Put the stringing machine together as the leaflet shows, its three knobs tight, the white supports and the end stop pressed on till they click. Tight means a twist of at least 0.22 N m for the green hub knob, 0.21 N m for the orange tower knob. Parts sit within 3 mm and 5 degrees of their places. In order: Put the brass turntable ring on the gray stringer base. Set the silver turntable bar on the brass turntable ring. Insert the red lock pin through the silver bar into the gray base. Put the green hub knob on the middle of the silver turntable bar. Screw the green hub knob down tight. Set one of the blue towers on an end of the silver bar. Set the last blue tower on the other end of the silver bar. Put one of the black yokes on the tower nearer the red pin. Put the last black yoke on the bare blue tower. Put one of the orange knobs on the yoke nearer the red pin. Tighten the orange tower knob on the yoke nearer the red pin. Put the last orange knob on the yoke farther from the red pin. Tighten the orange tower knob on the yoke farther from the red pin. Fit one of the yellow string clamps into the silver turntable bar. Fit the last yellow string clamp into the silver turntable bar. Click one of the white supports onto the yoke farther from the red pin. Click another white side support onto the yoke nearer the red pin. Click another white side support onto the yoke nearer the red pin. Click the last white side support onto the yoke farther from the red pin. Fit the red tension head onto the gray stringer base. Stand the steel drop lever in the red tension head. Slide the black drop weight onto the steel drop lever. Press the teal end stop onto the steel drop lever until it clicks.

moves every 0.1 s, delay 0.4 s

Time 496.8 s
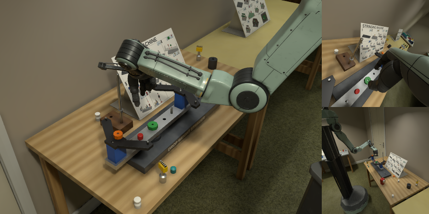C536 R483666488500600501527499596028t519523648i520588650m508553589r487549580e560623431

R524495542501505500500
R523495542500505500500
R524494542500505500500
R524493543501505500500
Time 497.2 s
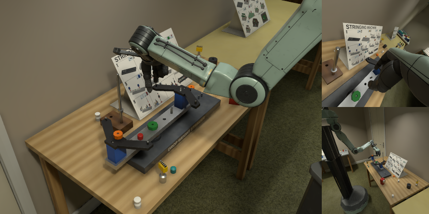C536 R494664507500600501534499594028t519523648i520588650m508553589r487549580e563623438

R525493542501505500500
R524492542501505500500
R523491541501504500500
R524492541500504500500
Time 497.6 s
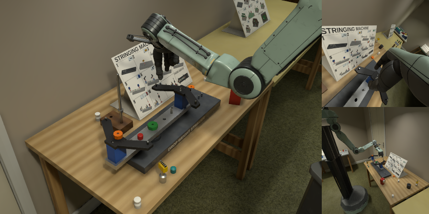C536 R505661529500600500541500591028t519523648i520588650m508553589r487549580e564621448

R524493543500505500500
R523493544501505500500
R523494544501505500500
R524494543501504500500
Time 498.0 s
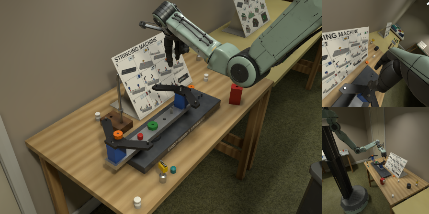C536 R516658547500600500547500588028t519523648i520588650m508553589r487549580e564617458

R525493543501504500500
R524493541501505500500
R523492539501505500500
R519494534501503500500
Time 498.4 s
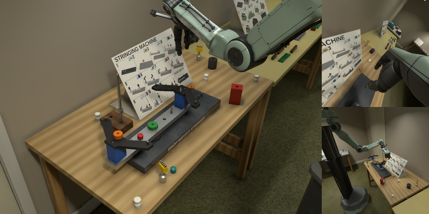C536 R525656564500600500553500585028t519523648i520588650m508553589r487549580e564612468

R515496527501503500500
R509497518
R505497510501501500500
hold
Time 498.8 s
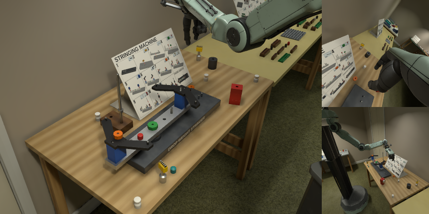C536 R537653584500600500559500580028t519523648i520588650m508553589r487549580e565600484

hold
R500500500
hold
hold
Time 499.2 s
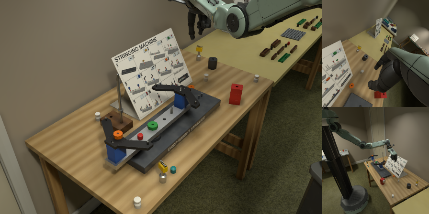C536 R541652592500600500561500579028t519523648i520588650m508553589r487549580e565596488

R500502500
R500507500e500506500
R500512500e500513500
R500516500e500518500
R500519500e500519500
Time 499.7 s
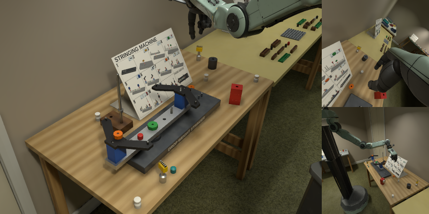C536 R541652592500600501561499579028t519523648i520588650m508553589r487549580e565596488

R500524500e500519500
R500523500e500519500
R500521500e500520500
R500520500e500520500
